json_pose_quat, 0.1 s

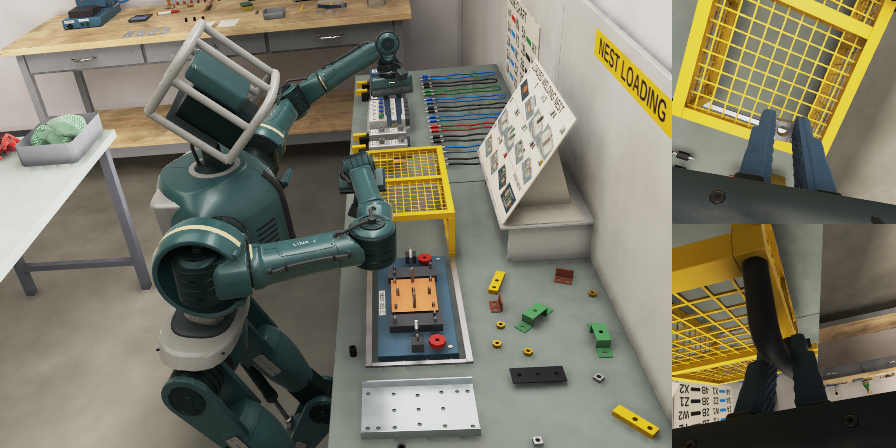R 280 323 179, -5 71 -70, -100 -6 0, 14. L 349 573 261, 4 -21 -98, -98 -20 0, 15. Base. Camera 457 -1114 986, -15 84 -52, 99 11 -11
{"right": {"position": [0.280, 0.323, 0.179], "rotation": [0.263, -0.672, 0.632, 0.282], "gripper": 0.014}, "left": {"position": [0.349, 0.573, 0.261], "rotation": [0.068, 0.771, -0.628, 0.081], "gripper": 0.015}, "base": [0.000, 0.000, 0.000]}

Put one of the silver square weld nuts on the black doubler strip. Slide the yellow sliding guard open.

{"right": {"position": [0.283, 0.324, 0.179], "rotation": [0.269, -0.669, 0.633, 0.283], "gripper": 0.000}, "left": {"position": [0.350, 0.574, 0.260], "rotation": [0.069, 0.771, -0.628, 0.080], "gripper": 0.000}}
